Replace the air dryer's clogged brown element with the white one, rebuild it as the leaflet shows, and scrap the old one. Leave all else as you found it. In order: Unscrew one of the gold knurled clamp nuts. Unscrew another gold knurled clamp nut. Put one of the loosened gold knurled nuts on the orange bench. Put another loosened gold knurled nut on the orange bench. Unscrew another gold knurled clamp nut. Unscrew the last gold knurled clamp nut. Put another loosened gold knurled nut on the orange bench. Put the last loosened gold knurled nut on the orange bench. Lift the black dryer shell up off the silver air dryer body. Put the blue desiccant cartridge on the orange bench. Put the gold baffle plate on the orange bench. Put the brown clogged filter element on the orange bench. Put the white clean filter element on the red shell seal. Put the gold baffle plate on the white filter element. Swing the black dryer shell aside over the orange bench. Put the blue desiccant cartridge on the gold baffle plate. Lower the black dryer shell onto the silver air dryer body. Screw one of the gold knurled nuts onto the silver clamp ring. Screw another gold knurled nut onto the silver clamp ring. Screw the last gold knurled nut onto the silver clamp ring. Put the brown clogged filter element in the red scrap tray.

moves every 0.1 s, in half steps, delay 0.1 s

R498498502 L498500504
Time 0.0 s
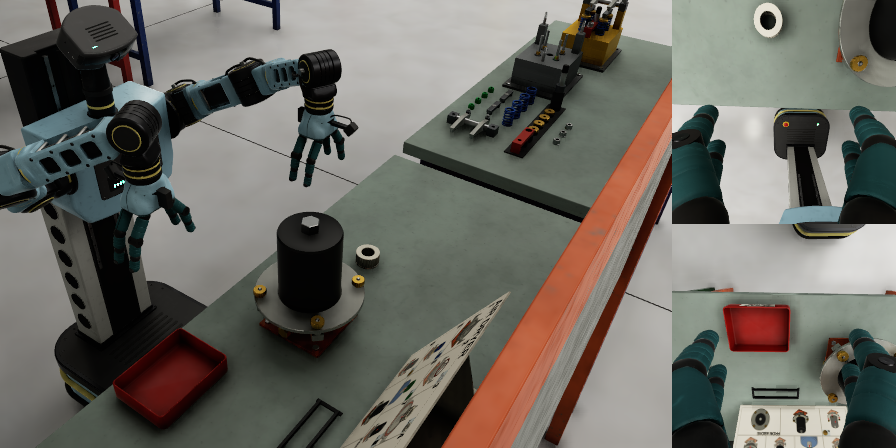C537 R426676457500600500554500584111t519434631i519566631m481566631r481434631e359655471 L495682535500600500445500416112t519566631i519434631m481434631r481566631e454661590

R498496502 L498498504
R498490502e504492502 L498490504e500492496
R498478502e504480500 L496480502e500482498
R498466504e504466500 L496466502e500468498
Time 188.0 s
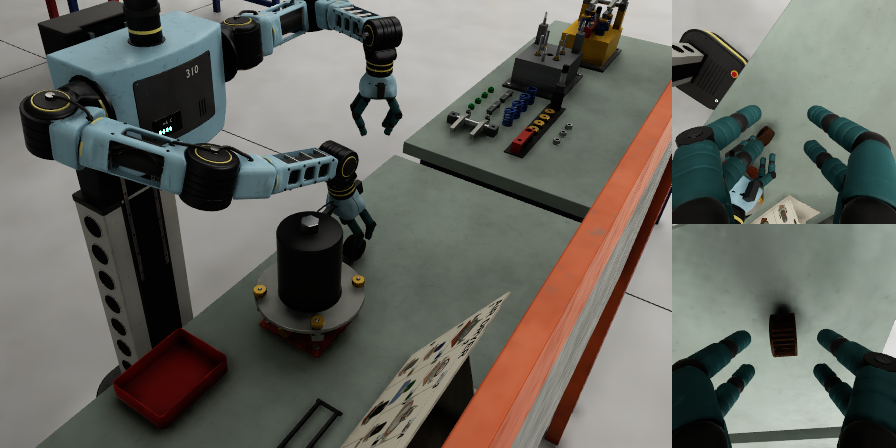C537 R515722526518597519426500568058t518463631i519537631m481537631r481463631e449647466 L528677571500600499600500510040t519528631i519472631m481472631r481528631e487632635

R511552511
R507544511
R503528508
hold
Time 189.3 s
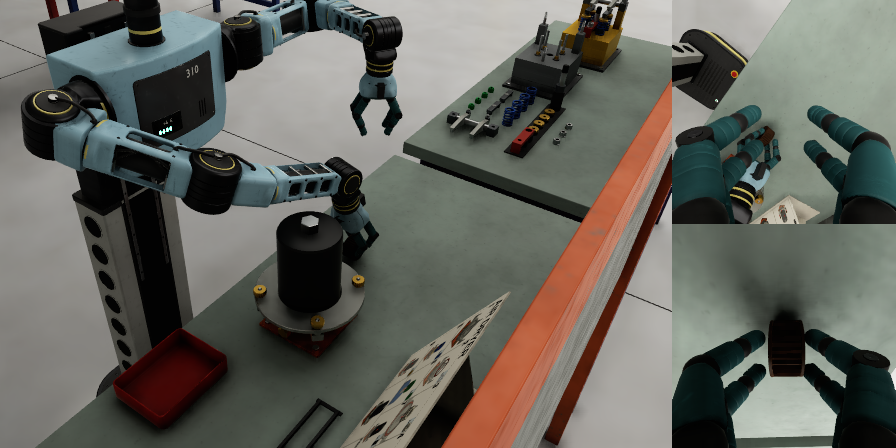C537 R517731528518596521423500564030t518478631i519525631m481524631r481476631e449654473 L528677571500600499600500510040t519528631i519472631m481472631r481528631e487632635

Rt500501500i500499500r500506500
Rt500506497i500491497m500492497r500507497
Rt500511496i500483494m500484494r500514495
Rt500515494i500477491m500478491r500520492
hold
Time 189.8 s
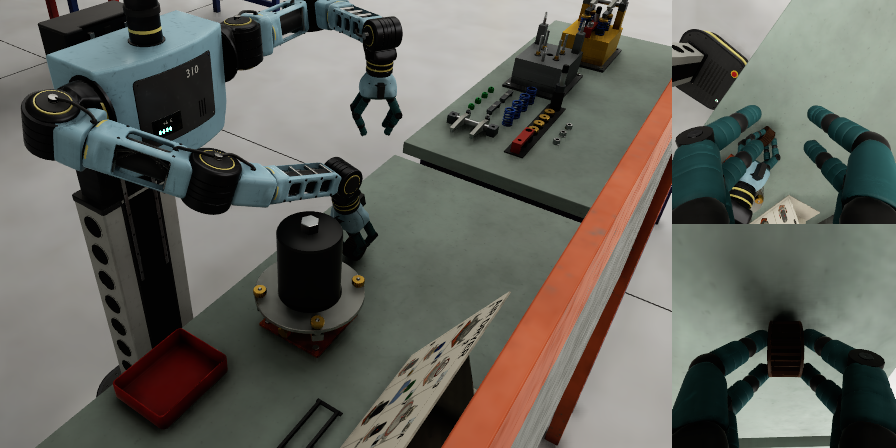C537 R518732528518596521423500564025t518481631i519522632m481521631r481480631e449654473 L528677571500600499600500510040t519528631i519472631m481472631r481528631e487632635

Rm500480492
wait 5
R496494498
R494486499
R486462495
R473434492498502502500
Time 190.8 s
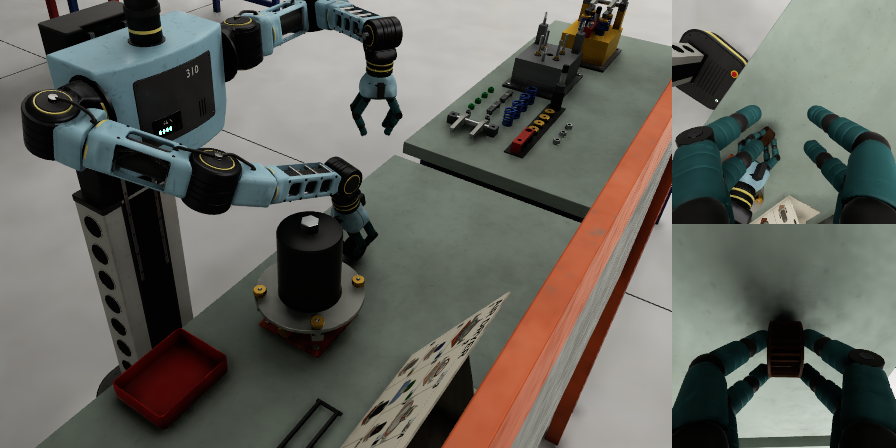C537 R517731528518596521423501564024t518481631i519522631m481521631r481480631e449653472 L528677571500600499600500510040t519528631i519472631m481472631r481528631e487632635

R451412488496506504500
R428404484493510507500
R402410480491514511500e490442425
R381420474489518513500
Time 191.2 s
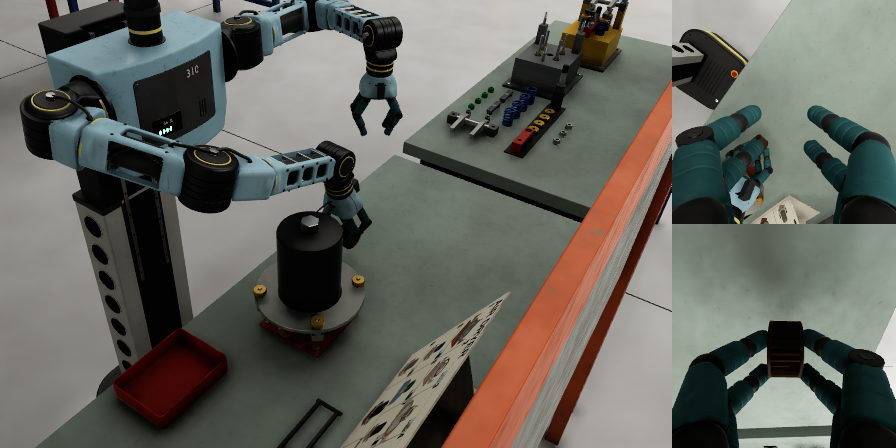C537 R512720526518597519425501566024t518481631i519522631m481521631r481480631e449646463 L528677571500600499600500510040t519528631i519472631m481472631r481528631e487632635

R367432467487522515500
R360442457485524517500
R359454443487524517500
R360464431487526517500
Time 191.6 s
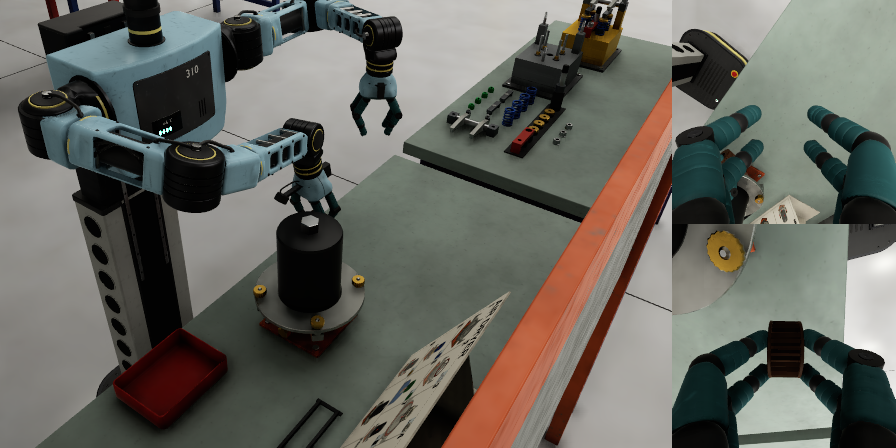C537 R493708521514598511433501574024t518481631i519522631m481521631r481480631e446637451 L528677571500600499600500510040t519528631i519472631m481472631r481528631e487632635

R365476419489526517500
R372484408489526517500
R381490397491528515500
R389492391493528513500
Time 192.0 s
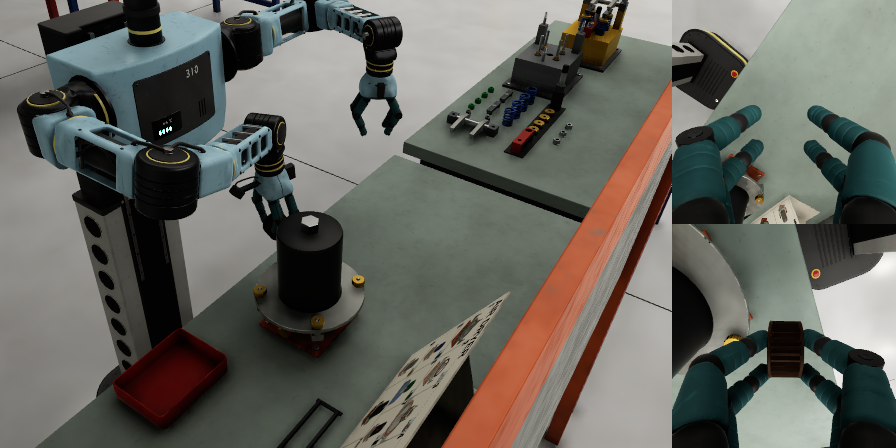C537 R472704510507600504443500582024t518481631i519522631m481521631r481480631e438632438 L528677571500600499600500510040t519528631i519472631m481472631r481528631e487632635

R398496384495528510500
R406498379497528510500
R415498373497530508500e365488417
R423500366499530506500e345490427
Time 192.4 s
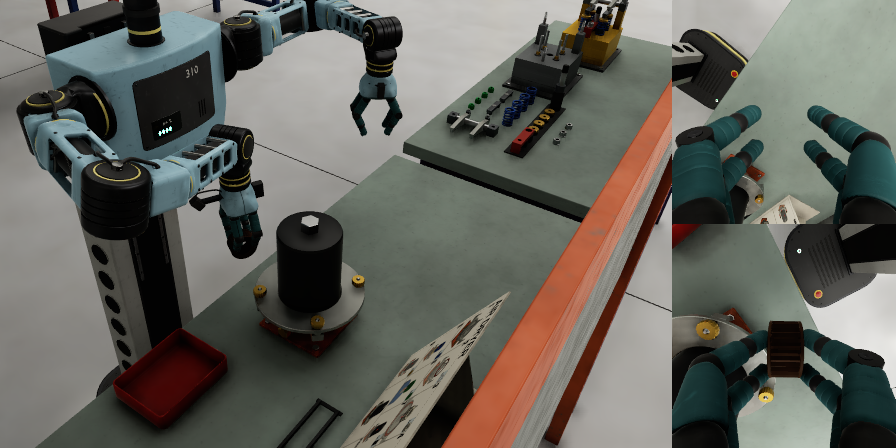C537 R456703492503600501456500590024t518481631i519522631m481521631r481480631e423630423 L528677571500600499600500510040t519528631i519472631m481472631r481528631e487632635

R428502361498530504500e330492438
R430504359498528502500e322498457
R434508359498528502500
R438510359498528502500
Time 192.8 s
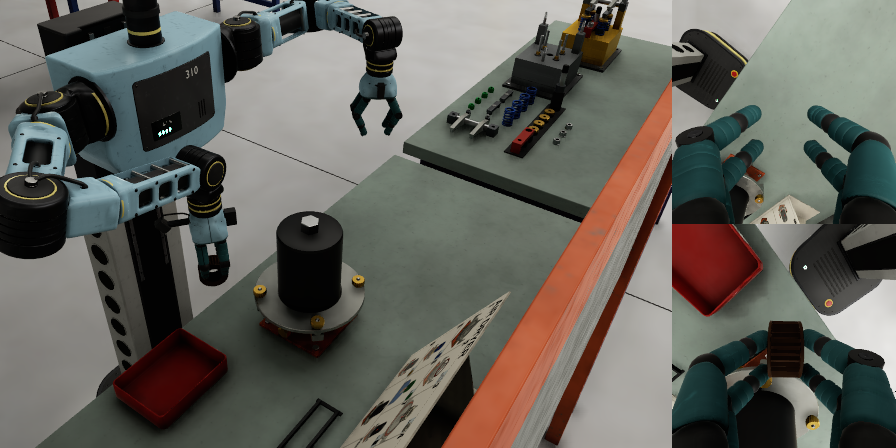C537 R445703470501600501471500596024t518481631i519522631m481521631r481480631e397629412 L528677570500600499600500510040t519528631i519472631m481472631r481528631e487632635

R444516354498528502500
R448518354498528502500
R453518363498526502500
R456514383498522502500
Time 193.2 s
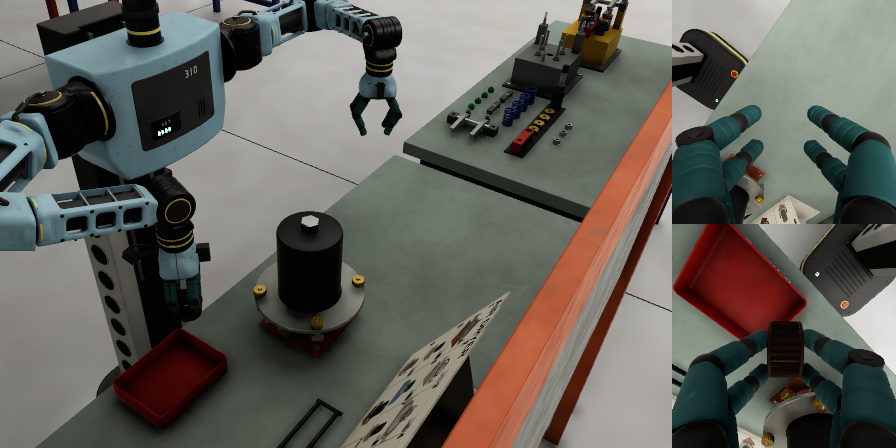C537 R437705448501600501486499599024t518481631i519522631m481521631r481480631e370632412 L527677570500600499600500510040t519528631i519472631m481472631r481528631e487632635

R467510420498516502500t500513496
hold
R491502483498504500500
hold
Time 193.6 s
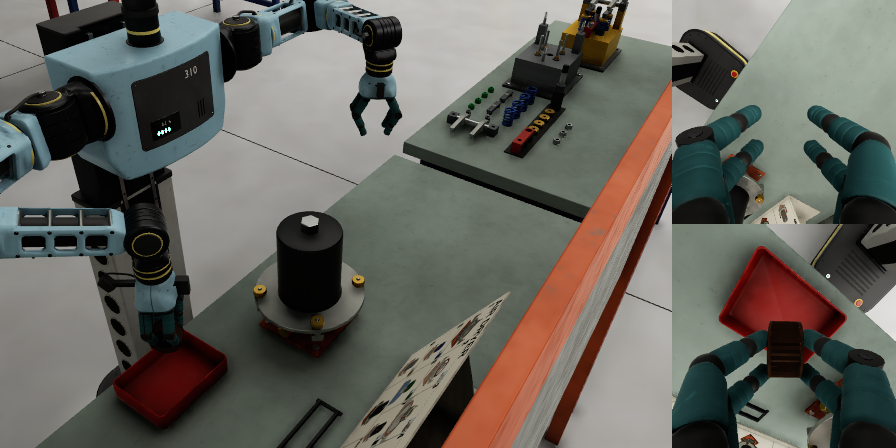C537 R431707433501600501496499600024t518481631i519522631m481520631r481480631e359633416 L527677570500600499600500510040t519528631i519472631m481472631r481528631e487632635

hold
hold
R498532502
R496566504
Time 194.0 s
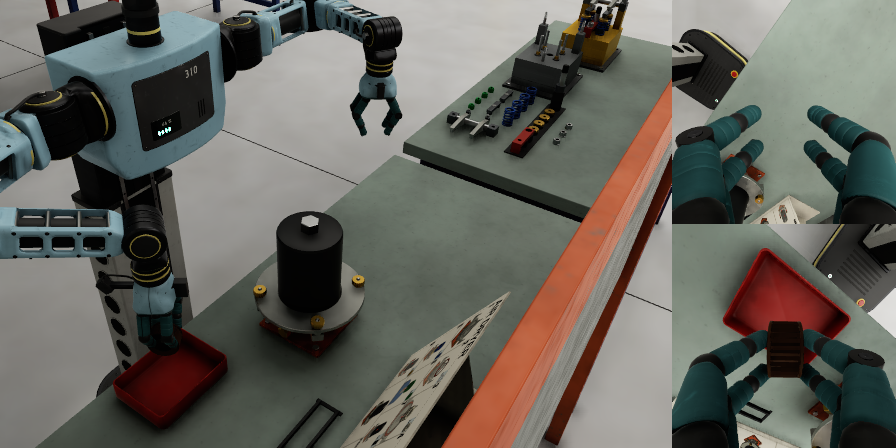C537 R431707432501600500496500600024t518481631i519522631m481520631r481480631e358634416 L527677570500600499600500510040t519528631i519472631m481472631r481528631e487632635

R496598504
R494608504e539512487
R494594502
R496570502
